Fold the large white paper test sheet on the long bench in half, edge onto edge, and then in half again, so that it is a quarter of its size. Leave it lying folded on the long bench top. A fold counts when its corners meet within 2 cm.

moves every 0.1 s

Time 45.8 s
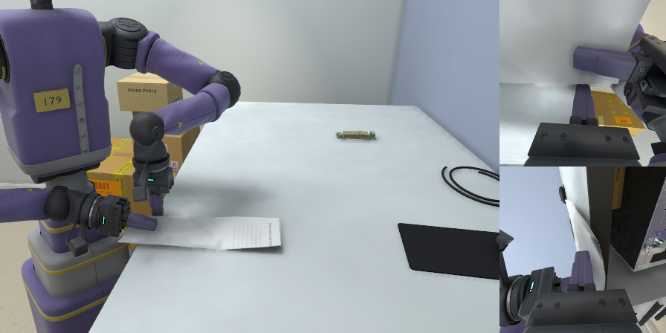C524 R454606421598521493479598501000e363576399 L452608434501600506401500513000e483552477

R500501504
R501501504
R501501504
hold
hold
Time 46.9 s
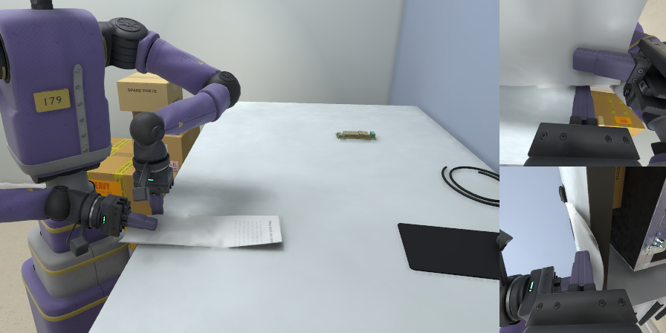C524 R454606421598521493479598502000e363576399 L452608434501600506401500513000e483553477

R498501497 L500501501
L500493501500499500500
L501484502500498500500
L504481504500496500500
R498501500 L508482505499493500500
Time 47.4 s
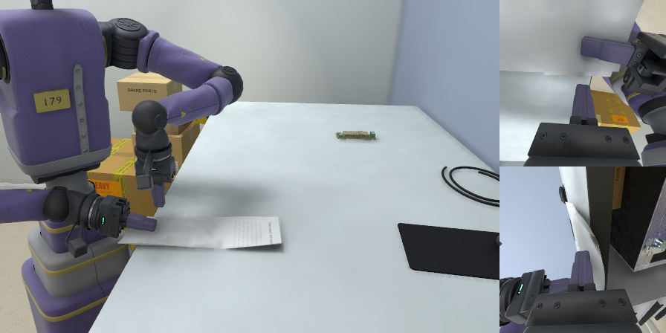C524 R454606421598521493479598502000e362576398 L454602435500600506400500508000e484550478

R497501497 L512485507499489499500
R495501495 L515488509499486499500
R495501494e498495495 L516489509498485500500
R495501493e499495495 L516489509498485500500
R495501492 L517489510498485499500
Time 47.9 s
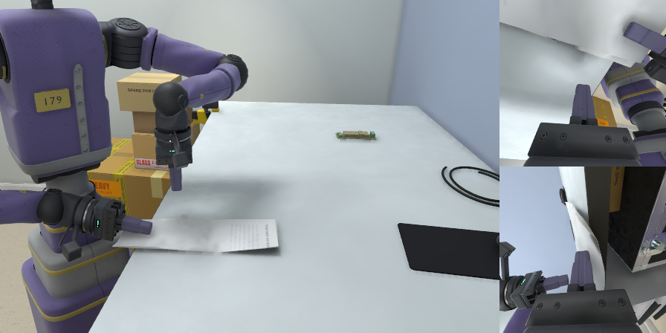C524 R452606418598521493479598502000e361574397 L463595440499600502402500481000e487545488

R494500493500500501500 L517490510498485499500
R495493496500500506500 L517490509498485500500
R496484498501501511500 L516490509498486500500
R495481501501500513500 L509493506499491499500
R492483502501500513500
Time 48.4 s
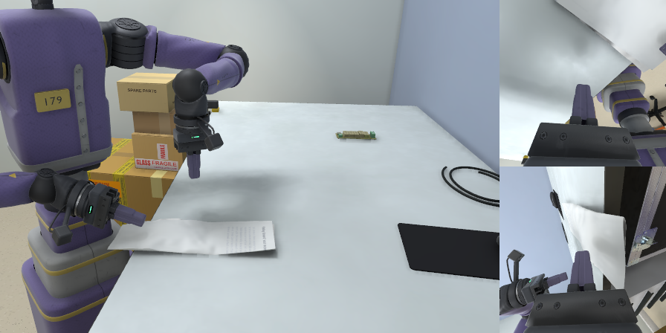C524 R450600416593536493464593503000e361568391 L470591444500600499409500459000e487541498

R490484501501500513500
R489486501501499513500 L499500500
R492492501500499509500
R497497500500500503500
hold
